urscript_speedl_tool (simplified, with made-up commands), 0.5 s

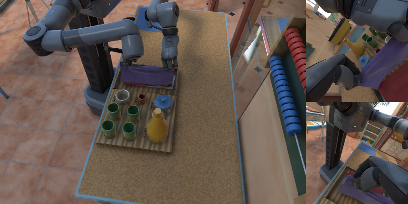R -112 675 698, -23 97 4, 15 -1 99, 0, tips 23 38 124, 24 54 123, 6 50 120, -13 40 67. L 76 670 672, 22 98 -2, 13 0 99, 0, tips 23 -39 124, 24 -55 124, 6 -49 119, -13 -40 67. Base. Camera 836, 0 81 59, 100 0 0

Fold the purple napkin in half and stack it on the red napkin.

right: speedl(in_tool([-0.004, -0.069, 0.028, 0.00, 0.00, 0.00]), a=5)
right: rq_move(255)
right: set_thumb([0.000, 0.000, 0.000])
right: set_index([0.000, 0.000, 0.000])
right: set_middle([0.000, 0.000, 0.000])
right: set_ring([0.000, 0.000, 0.000])
left: speedl(in_tool([0.008, -0.068, 0.027, 0.00, 0.00, 0.00]), a=5)
left: rq_move(255)
left: set_thumb([0.000, 0.000, 0.000])
left: set_index([0.000, 0.000, 0.000])
left: set_middle([0.000, 0.000, 0.000])
left: set_ring([0.000, 0.000, 0.000])
set_base([0.000, 0.000, 0.000])
